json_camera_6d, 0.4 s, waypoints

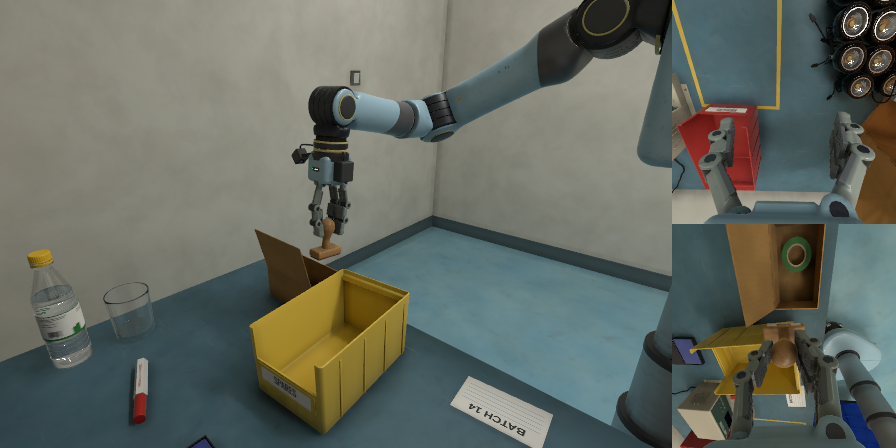R -18 12 728, -5 95 30, 71 -17 68, 27. L 404 242 64, 2 93 36, 70 24 -67, 104. Camera 473, -2 -93 -36
{"right": {"position": [-0.018, 0.012, 0.728], "rotation": [-0.702, -0.249, 0.667, 0.710, -0.173, 0.682], "gripper": 0.027}, "left": {"position": [0.404, 0.242, 0.064], "rotation": [0.712, -0.268, 0.649, 0.701, 0.239, -0.672], "gripper": 0.104}}

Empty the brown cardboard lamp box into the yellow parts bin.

{"right": {"position": [0.010, 0.041, 0.661], "rotation": [-0.702, -0.242, 0.670, 0.711, -0.166, 0.684], "gripper": 0.024}, "left": {"position": [0.403, 0.242, 0.064], "rotation": [0.712, -0.267, 0.649, 0.701, 0.239, -0.671], "gripper": 0.104}}
